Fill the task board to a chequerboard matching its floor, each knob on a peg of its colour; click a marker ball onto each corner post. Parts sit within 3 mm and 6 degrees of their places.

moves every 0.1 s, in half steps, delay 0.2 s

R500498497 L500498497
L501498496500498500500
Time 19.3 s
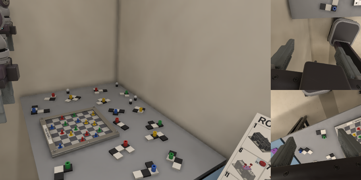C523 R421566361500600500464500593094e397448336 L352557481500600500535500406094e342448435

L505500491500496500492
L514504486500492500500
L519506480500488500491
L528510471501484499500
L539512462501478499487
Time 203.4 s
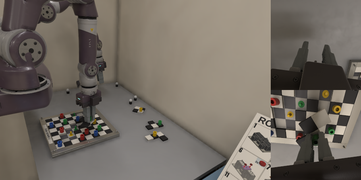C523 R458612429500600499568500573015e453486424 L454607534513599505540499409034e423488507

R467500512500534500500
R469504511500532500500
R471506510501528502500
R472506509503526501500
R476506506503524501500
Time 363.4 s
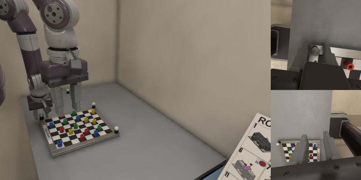C523 R463562359500600500428500431033e419451360 L397625450480593532585500552040e393504433

hold
hold
L498494501
L498486501
L496474501
L497464502
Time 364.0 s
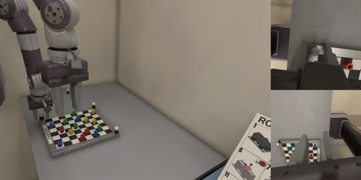C523 R463562359500600500428500431033e419451360 L397623450481593532585500552040e392503433

L503456505499500498500
L512454511499502498500
L536470526497506499500
L562488540494508499500
L572496548493510497500
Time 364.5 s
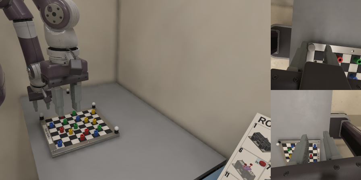C523 R463562359500600500428500431033e419451360 L401613453483594531587499550040e390493436

L575498552494510494500
L575498552494510494500
L575500552492510496500
L572500548493510497500
L573500545495512496500
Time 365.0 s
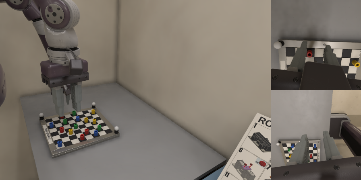C523 R463562359500600500428500431033e419451360 L422613467488596525591500542040e398496447

L569500543494510494500
L562498540494508494500
L557496539495508496500
L549498538496508498500
L544500534497506495500
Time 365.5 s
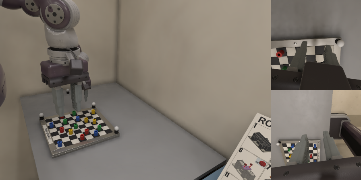C523 R463562359500600500428500431033e419451360 L440612479492598520594501534040e405501456

L539504530497506495500
L533506524496506498500
L528508517
L519510511499502498500
L509512506
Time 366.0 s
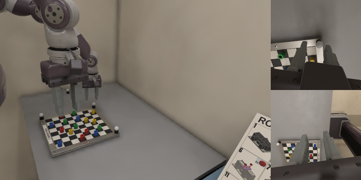C523 R463562359500600500428500431033e419451360 L451614486494598517596500529040e409507461

L502510503
L500504500
hold
hold
hold
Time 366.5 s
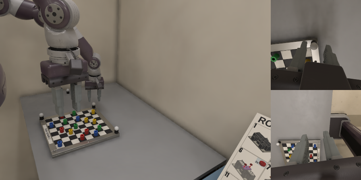C523 R463562359500600500428500431033e419451360 L453616487495599516596500529040e410510461

hold
hold
L497498499
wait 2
L497500499
L496504498
L496508498
L496510498
L495512496
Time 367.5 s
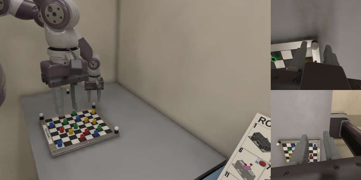C523 R463562359500600500428500431033e419451360 L452617486495599516596500529040e410510461

L495516496
L496520501
L496520501
L498514501
L497510499
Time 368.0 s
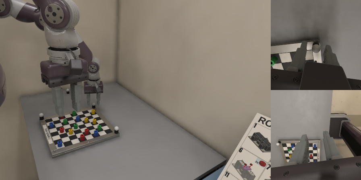C523 R463562359500600500428500431033e419451360 L452623486495599516596500529040e411515461

L497508499
L497506499
hold
hold
hold
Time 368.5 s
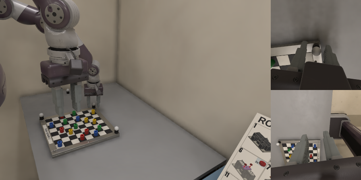C523 R463562359500600500428500431033e419451360 L452625486495599516596500529040e411517461

L498498501
L501500502500500500460
L501500502
hold
hold
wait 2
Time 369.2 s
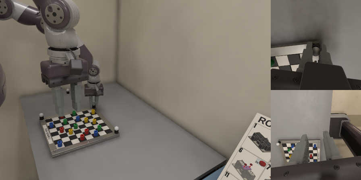C523 R463562359500600500428500431033e419451360 L452625486495599516596500529018e411517461

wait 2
L497496499
L499494498
L499492498
L497488499
L497486499
L499490498
L499490498
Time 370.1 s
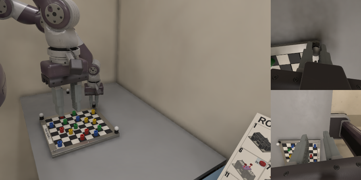C523 R463562359500600500428500431033e419451360 L452623486495599517596500529018e411515461

L499490498
L497490499
L496492501
L498494501
L498496501
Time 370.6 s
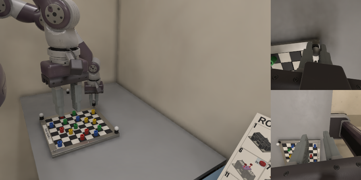C523 R463562359500600500428500431033e419451360 L452621486495599516596500529018e411514461

hold
L498500501
hold
L497500499
hold
hold
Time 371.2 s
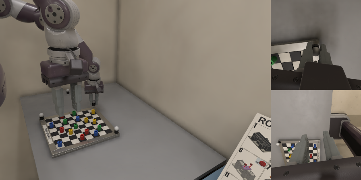C523 R463562359500600500428500431033e419451360 L452622486495599516596500529018e411514461

hold
L498500501
L497504502
L497504502
L497504499
L497504499
L497504499
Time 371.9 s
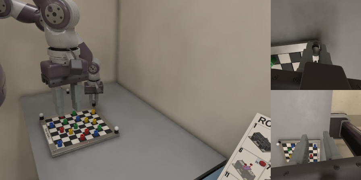C523 R463562359500600500428500431033e419451360 L452623486495599516596500529018e411515461

L497504499
L500504500
L500504500
L497502499
L497502499
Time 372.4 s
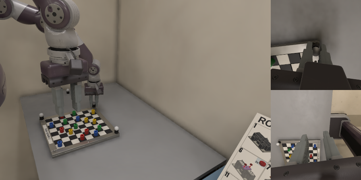C523 R463562359500600500428500431033e419451360 L452624486495599516596500529018e411516461

L497504499
L498504501
L498504501
L498504501
L501506502
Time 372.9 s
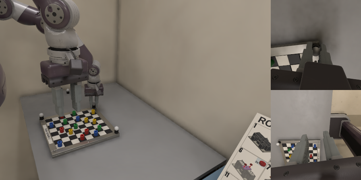C523 R463562359500600500428500431033e419451360 L452625486495599516596500529018e411517461

L501508502
L501510502
hold
hold
L499508503
hold
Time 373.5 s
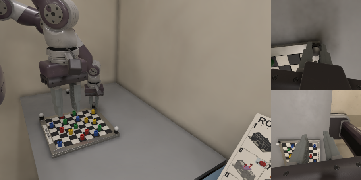C523 R463562359500600500428500431033e419451360 L452625486495598516596500529018e412518461

L498506501
hold
L498504501
hold
L499502498
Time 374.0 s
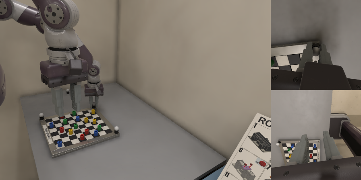C523 R463562359500600500428500431033e419451360 L452625486495599516596500529018e412517461

hold
hold
hold
L499502498499500498522
hold
hold
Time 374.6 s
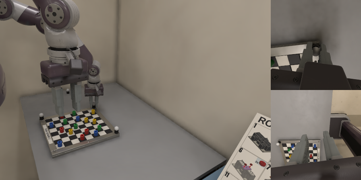C523 R463562359500600500428500431033e419451360 L452625486495599516596500529033e412517461

hold
hold
hold
hold
L498498501
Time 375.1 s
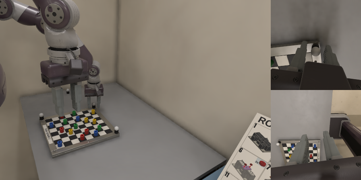C523 R463562359500600500428500431033e419451360 L452626486495599516596500529040e411517461

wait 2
L497492499
L498486501
L498476501
L497468502
L492458505
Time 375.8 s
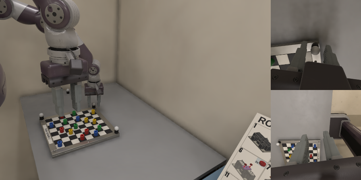C523 R463562359500600500428500431033e419451360 L452624486495599516596500529040e411516461

L483456514
L463466531500498500500
L444482549
L435494562501498502500
L431500567501496502500
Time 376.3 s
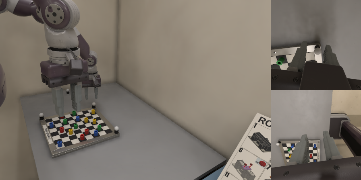C523 R463562359500600500428500431033e419451360 L445614493496599516596499529040e406505465

L431500567
L431498567500496500500
L436498566501496502500
L437498565501496502500
L440498561
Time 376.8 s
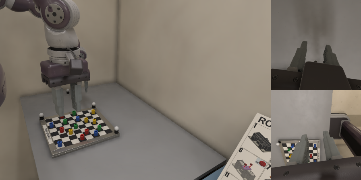C523 R463562359500600500428500431033e419451360 L427614512495599516595499532040e396502477

L442498557501496502500
L444498553
L448498548
L451500542502498499500
L458504537502496499500
